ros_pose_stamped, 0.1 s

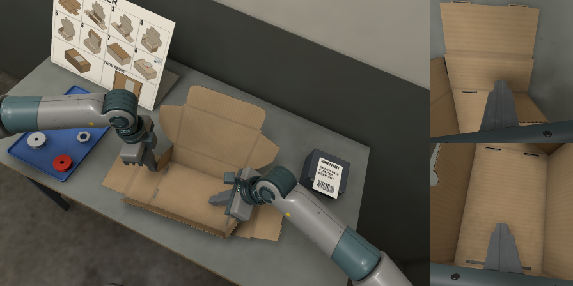R 539 -211 19, 5 43 -90, 99 -12 0, 0. L 589 -11 35, -3 -25 -97, 99 9 -6, 0. Camera 266 -156 806, 51 -2 -86, 20 -97 14
right_pose: {position: {x: 0.5389, y: -0.2111, z: 0.0185}, orientation: {x: -0.730, y: -0.647, z: -0.165, w: 0.147}}
right_gripper: {position: 0.0000}
left_pose: {position: {x: 0.5891, y: -0.0111, z: 0.0349}, orientation: {x: 0.668, y: 0.734, z: -0.104, w: 0.071}}
left_gripper: {position: 0.0000}

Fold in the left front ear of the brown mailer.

right_pose: {position: {x: 0.5393, y: -0.2108, z: 0.0045}, orientation: {x: -0.731, y: -0.647, z: -0.162, w: 0.144}}
left_pose: {position: {x: 0.5731, y: 0.0269, z: 0.0338}, orientation: {x: 0.710, y: 0.699, z: -0.087, w: 0.018}}
left_gripper: {position: 0.0002}
